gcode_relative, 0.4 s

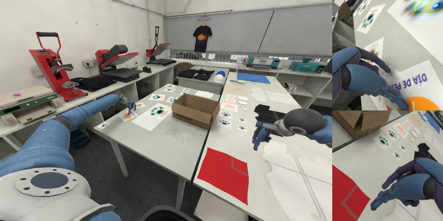R 619 -159 202, -9 9 -99, 99 9 -8, 17, tips 17 18 144, 15 67 142, 6 33 80, -9 31 70. L 735 825 15, -1 0 -100, -100 0 1, 47, tips 15 3 142, 15 -84 142, 6 -34 80, -9 -32 70. Camera 78 47 647, 73 41 -54, 49 -87 -1

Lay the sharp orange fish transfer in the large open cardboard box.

T1 G91 G1 X0.0 Y-0.1 Z0.0 A0.0 B0.0 C0.0 S18.4
T2 G91 G1 X-0.6 Y-0.7 Z-0.2 A0.2 B-0.5 C0.0 S75.2
T2 M100 (thumb) -0.3 11.9 0.8
T2 M100 (index) 0.2 -23.4 -1.0
